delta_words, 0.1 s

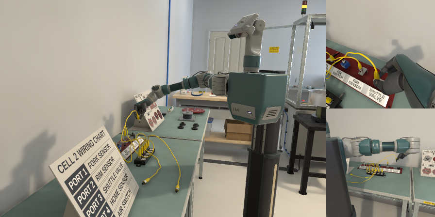R -143 366 1621, -5 83 -55, -100 -1 7, 0, tips 19 37 124, 16 59 125, 7 45 63, -10 43 56, -22 42 51. Base. Camera 535, 1 18 98, 100 -3 0

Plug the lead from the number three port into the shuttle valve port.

R left 1 down 15 away 41 tipnear 7 cw 18 tipleft 2t503535482i507464479m500500501r500500500l500500500 B500500500
